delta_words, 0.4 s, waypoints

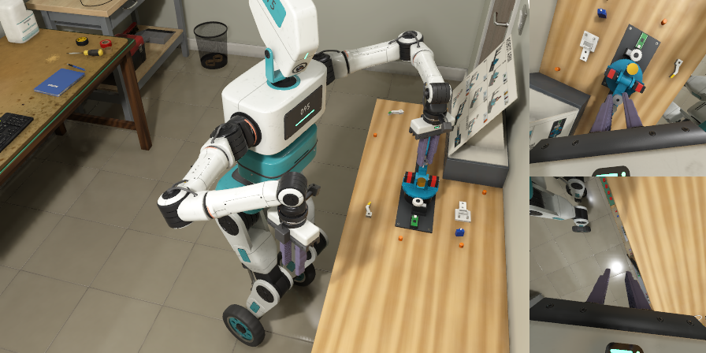R 31 1046 835, 0 100 0, 68 0 -74, 35. L 479 1126 1313, 0 100 0, -95 0 -31, 22. Base. Camera 2110, -3 67 74, 100 4 0

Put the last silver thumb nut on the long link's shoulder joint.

R right 0 L right 1 down 7 close 22 B500500500
